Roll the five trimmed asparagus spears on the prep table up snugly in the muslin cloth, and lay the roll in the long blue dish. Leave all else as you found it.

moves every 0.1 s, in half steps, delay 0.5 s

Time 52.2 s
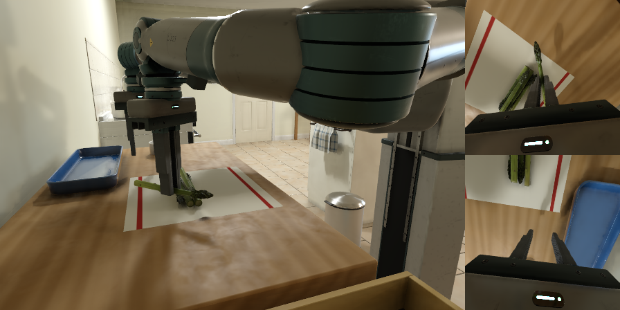C514 R436547445500600499404500471050e484484515 L468550375500600500449500414010e525495313

L499496538499534502500
L499498538499534502500
L501498539500534500500
L499498540500536500500
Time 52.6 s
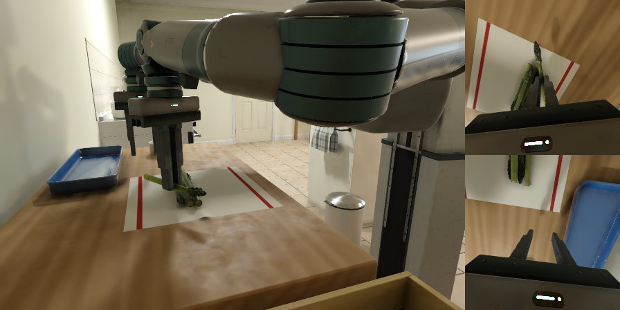C514 R436547445500600499404500471050e484484515 L468549381500600500432500427010e522495316

L498498542500536500500
L498502542500532500500
L500506543500526500500
L501510539500520500500
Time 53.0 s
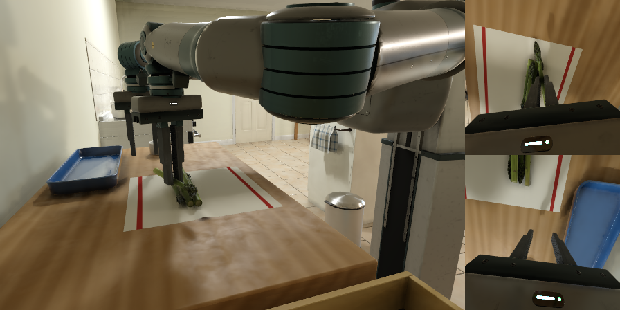C514 R436547445500600499404500471050e484484515 L467549387500600500418499442010e519495320

L502510530500514500500
L502508518
L502504508502504501500
L502500504
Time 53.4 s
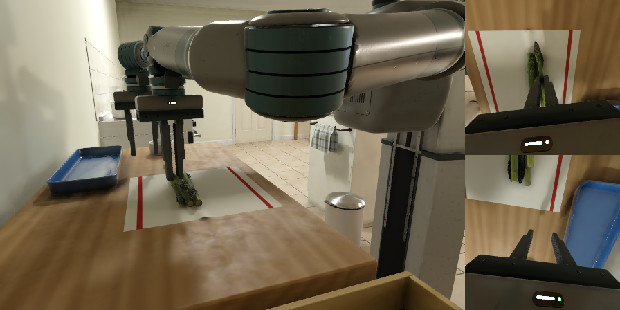C514 R436547445500600499404500471050e484484515 L467549393500600500408500460010e515495325

hold
hold
L501504503
L501510503
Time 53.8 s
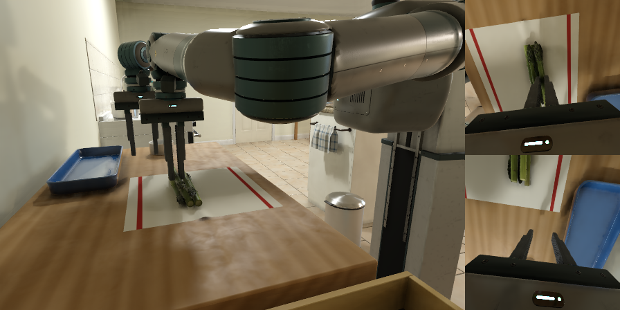C514 R436547445500600499404500471050e484484515 L467551399500600499405500469010e513496329

L501514503
L501512503
L501508503
L501504503498500499505
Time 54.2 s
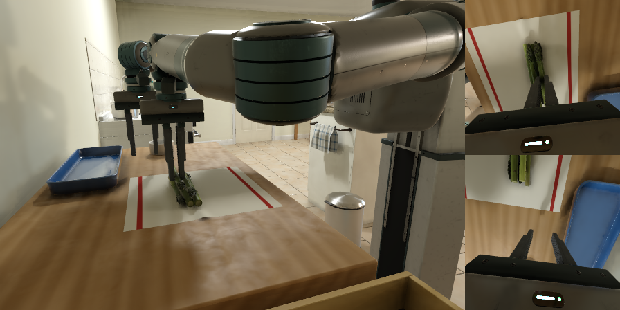C514 R436547445500600499404500471050e484484516 L467551399500600500405500470010e513497329

L499500502
hold
L500498500
hold
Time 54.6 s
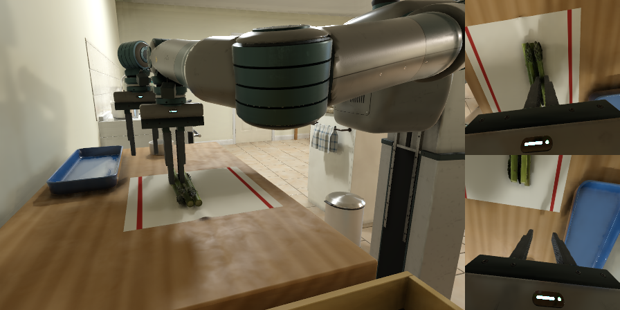C514 R436547445500600499404500471050e484484516 L466554399500600500405500470010e513498329

L502490501e498488499
L502484501e497486501
L503474502
L504474501
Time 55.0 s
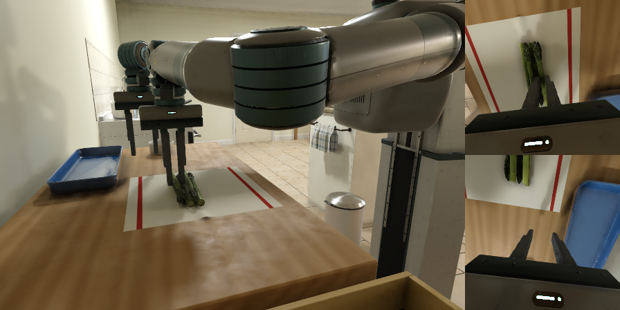C514 R436547445500600499404500471050e484484516 L466554400500600500405500470015e512498330

L503480502
L503488502
hold
hold
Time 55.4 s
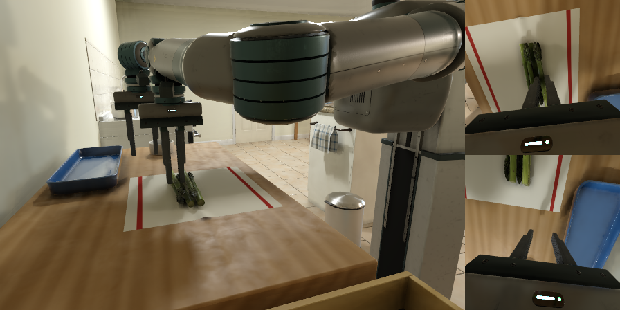C514 R436547445500600499404500471050e484484516 L466553399500600500405500470015e512496330

hold
L512494501499502502535
L522492503499504502540
L528494504500502500540
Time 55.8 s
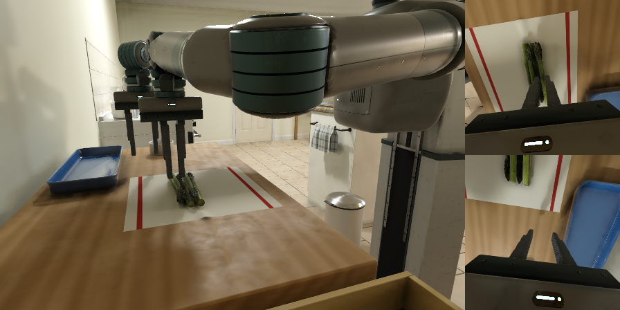C514 R436547445500600499404500471050e484484516 L466550400500600500405500470015e512495330

L529500507
L523512506
L514522504500500500500
L508534503
L506538502500500500497
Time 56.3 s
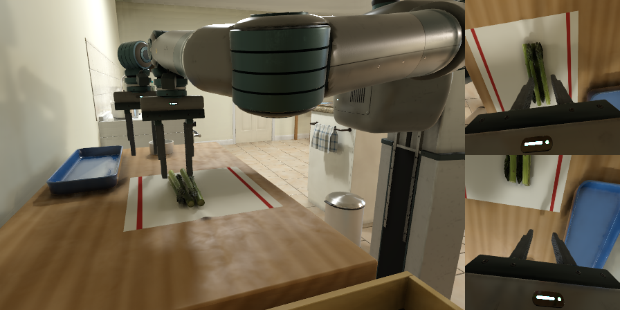C514 R436547445500600499404500471050e484484516 L467549400500600499404500471056e512495329

L504536501
L503526499
L503516499
hold
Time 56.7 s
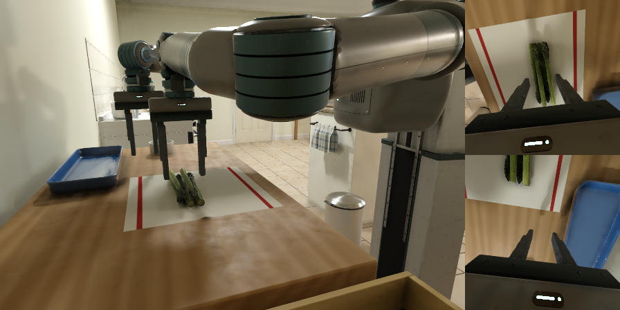C514 R436547445500600499404500471050e484484516 L471551401500600499404500471069e513496328

hold
L502498501500500500497
hold
L501500503
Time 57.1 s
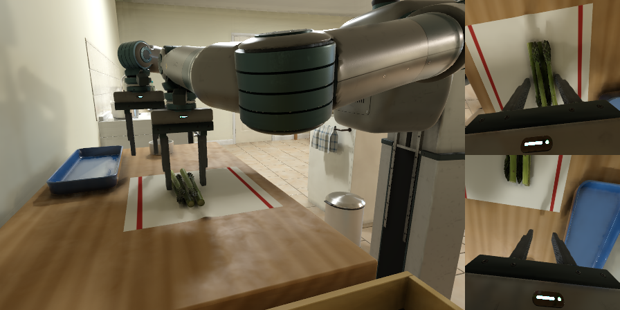C514 R436547445500600499404500471050e484484516 L472557401500600499404500471066e514499328

L501500503500500500497
hold
hold
L503498499499500502497
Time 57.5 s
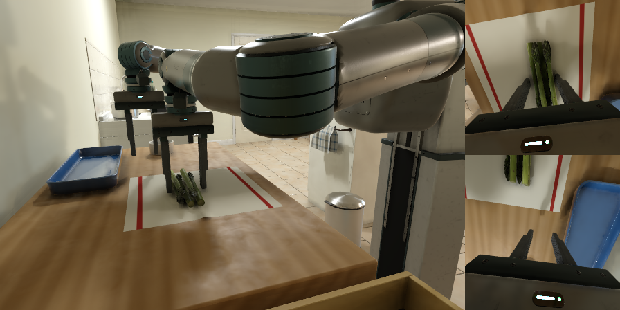C514 R436547445500600499404500471050e484484516 L472558401500600500404500471066e514500328

L501498498
L500498500500500500497
L498498499
L497498501500500500497
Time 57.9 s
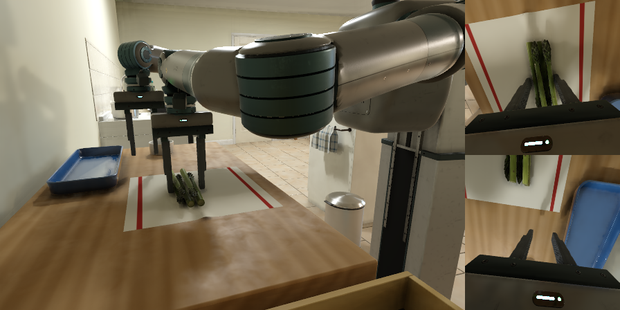C514 R436547445500600499404500471050e484484516 L471558401500600500404500471060e514500328

L496498499
L496498499500500500497
hold
L500498500502500501497
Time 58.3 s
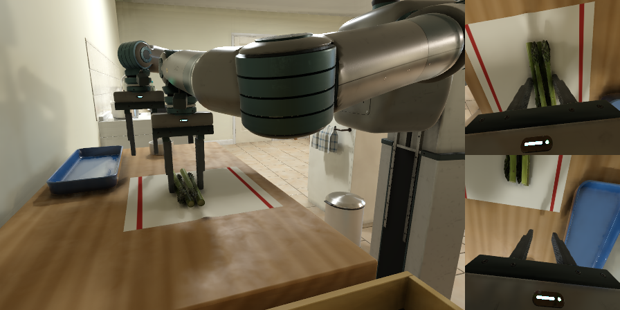C514 R436547445500600499404500471050e484484516 L471559401500600499404500471055e514500328

hold
L503498499499500502497
hold
L500496500
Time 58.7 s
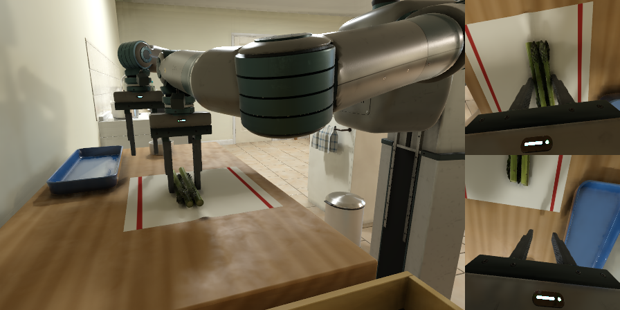C514 R436547445500600499404500471050e484484516 L470559400500600499404500471049e514500328

L500498500500500500500
hold
L502498501
hold
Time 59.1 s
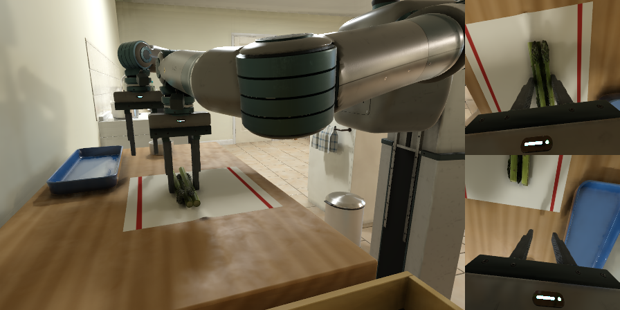C514 R436547445500600499404500471050e484484516 L470559400500600500404500471044e514500328

hold
R503498492500500500503 L502496501500500500510
R505498482 L502492501500500500512
R506498470500500500495 L502482501
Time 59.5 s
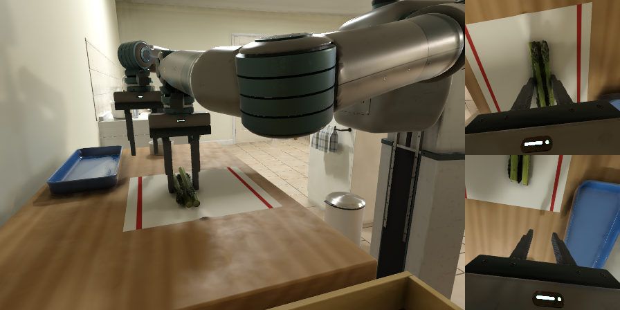C514 R436547445500600499404500471050e484484516 L470559400500600500404500471044e514500328

R508496462502500501494 L503468499
R509496458 L502454494
R509496458 L498448484
R508498455 L491458470
R508502455 L485474454500500500495
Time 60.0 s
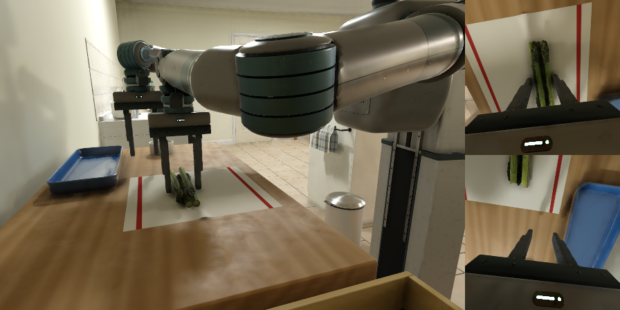C514 R436547443500600499404500471053e484484514 L470558400500600500404500471056e514500328

R508506452 L478490435
R507512454499500502503 L470498420500500500497
R508514455 L465502409
R507516461499500502495 L461502407500500500497
